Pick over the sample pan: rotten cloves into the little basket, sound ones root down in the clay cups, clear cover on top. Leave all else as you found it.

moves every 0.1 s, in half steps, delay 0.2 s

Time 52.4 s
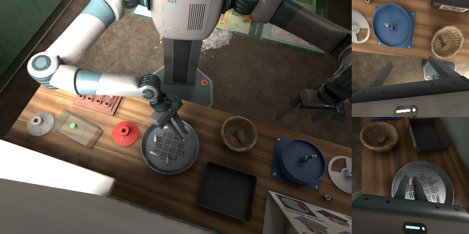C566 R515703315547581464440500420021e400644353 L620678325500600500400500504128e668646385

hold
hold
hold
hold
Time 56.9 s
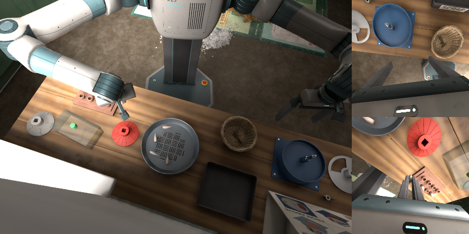C566 R448692351489592536405500470011e383624367 L620678325500600500400500504128e668645386

R390494562542524509500e458480553
R393496563541524507500e460494552
R400504559542524507500e465510544
R410514552541524505500e473526533
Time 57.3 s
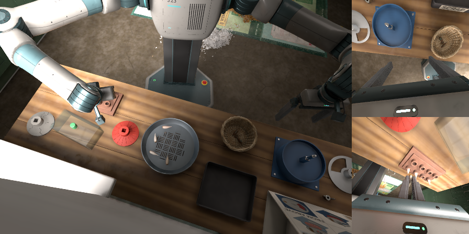C566 R429691361491581558401501483011e374623377 L620678325500600500400500504128e668646386

R434526538540524503500
R458532523538522502500
R481530511530518502500
R493520504522512502500
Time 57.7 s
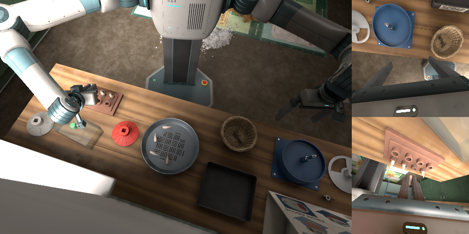C566 R416694368499565576400501498011e369626383 L620678325500600500400500504128e668645386

R499510503
hold
hold
hold
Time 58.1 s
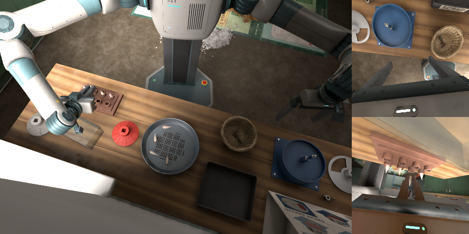C566 R414697369504555583400500505011e370630381 L620678325500600500400500504128e668645386

hold
R502506499
R503512496
R503518496
R502520499
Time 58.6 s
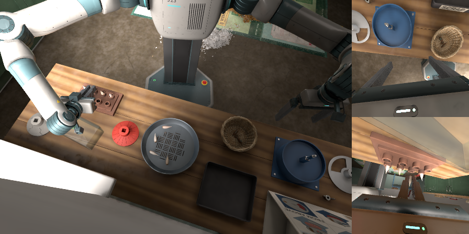C566 R414698369504555583400500505011e370631381 L620678325500600500400500504128e668645386

R501518502
R499514503
R498508501
hold
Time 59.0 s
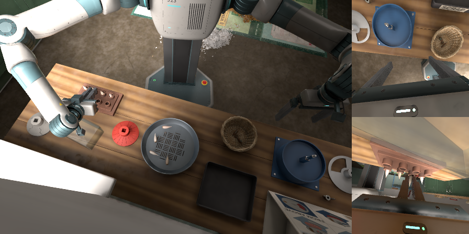C566 R415701368504555584400500505011e371632380 L620678325500600500400500504128e668645386

hold
hold
R500500500500500500510
hold
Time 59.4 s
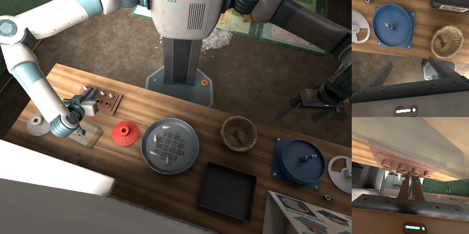C566 R414702368504555584400500504011e371633380 L620678325500600500400500504128e668645386

hold
hold
R499496503497502499500
R500480500489510501500
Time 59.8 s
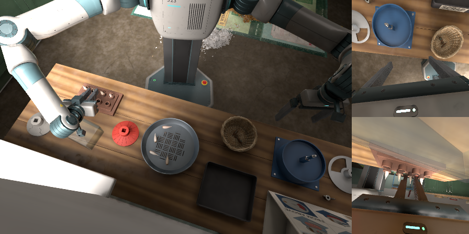C566 R415702368504555584400500504021e371633379 L620678325500600500400500504128e668645386

R503462494480520502500
R516446487472528504500e470458549
R531442478468534504500
R553454471467536507500
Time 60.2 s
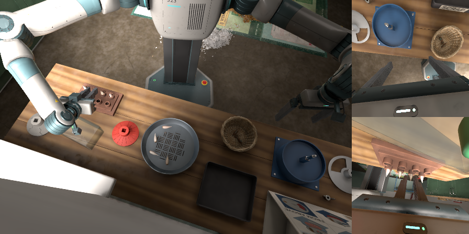C566 R415699367508560580401499511021e369631383 L620678325500600500400500504128e668645386

R571472463465536508500
R583488459467538511500
R586498457467538511500e501476502
R589502458468538513500
